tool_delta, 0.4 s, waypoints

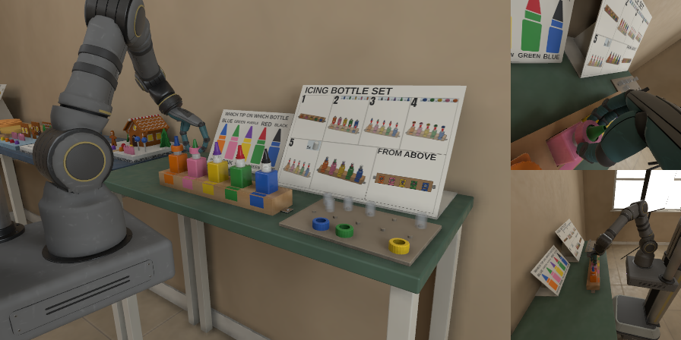R -173 212 977, -1 100 1, 95 1 -30, 25, tips 13 22 104, 20 60 106, 5 60 105. Base. Camera 329, -1 28 96, 100 4 0

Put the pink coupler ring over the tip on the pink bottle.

R501501502498500601486t501515496i498491498m500492498 B500499500
